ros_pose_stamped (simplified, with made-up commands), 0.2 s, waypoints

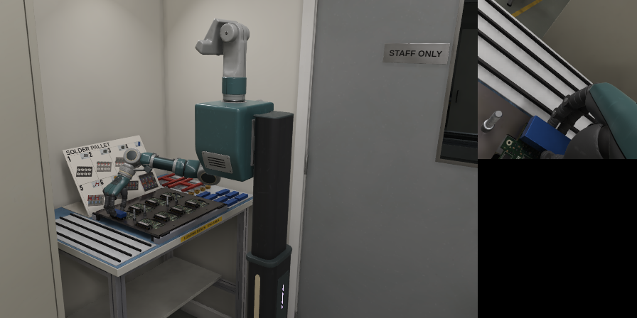R 567 51 52, 1 2 -100, -2 100 2, 24, tips 15 26 124, 23 66 125, 6 65 126, -10 43 56, -22 42 51. Base. Camera -653 1017 669, 54 -80 -26, -83 -56 2
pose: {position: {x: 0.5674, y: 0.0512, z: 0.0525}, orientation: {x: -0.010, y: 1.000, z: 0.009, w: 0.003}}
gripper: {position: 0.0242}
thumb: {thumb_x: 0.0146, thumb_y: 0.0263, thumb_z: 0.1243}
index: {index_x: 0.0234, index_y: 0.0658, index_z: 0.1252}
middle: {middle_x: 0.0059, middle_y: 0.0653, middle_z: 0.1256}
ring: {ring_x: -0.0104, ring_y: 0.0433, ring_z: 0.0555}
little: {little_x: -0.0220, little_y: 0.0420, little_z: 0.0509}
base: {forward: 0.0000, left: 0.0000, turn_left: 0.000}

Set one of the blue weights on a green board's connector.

pose: {position: {x: 0.5665, y: 0.0513, z: 0.0506}, orientation: {x: -0.009, y: 1.000, z: 0.008, w: 0.003}}
gripper: {position: 0.0092}
thumb: {thumb_x: 0.0158, thumb_y: 0.0441, thumb_z: 0.1194}
index: {index_x: 0.0226, index_y: 0.0579, index_z: 0.1229}
middle: {middle_x: 0.0056, middle_y: 0.0553, middle_z: 0.1218}
ring: {ring_x: -0.0102, ring_y: 0.0428, ring_z: 0.0556}
little: {little_x: -0.0214, little_y: 0.0416, little_z: 0.0514}
base: {forward: 0.0001, left: 0.0000, turn_left: 0.000}
